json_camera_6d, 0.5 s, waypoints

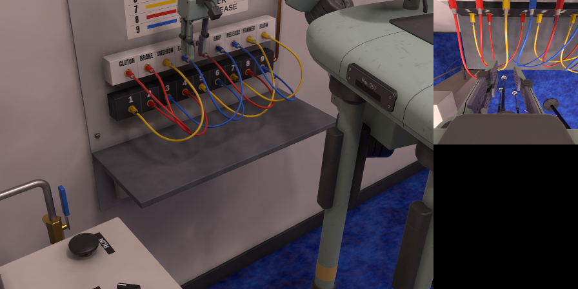R -55 -244 1364, -8 79 61, 81 -31 50, 30. Base. Camera 1637, -1 -85 -53
{"arm": {"position": [-0.055, -0.244, 1.364], "rotation": [-0.588, -0.532, 0.609, 0.806, -0.315, 0.502], "gripper": 0.030}, "base": [0.000, 0.000, 0.000]}

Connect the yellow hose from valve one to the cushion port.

{"arm": {"position": [-0.042, -0.226, 1.355], "rotation": [-0.586, -0.539, 0.605, 0.806, -0.314, 0.501], "gripper": 0.030}, "base": [0.000, 0.000, 0.000]}
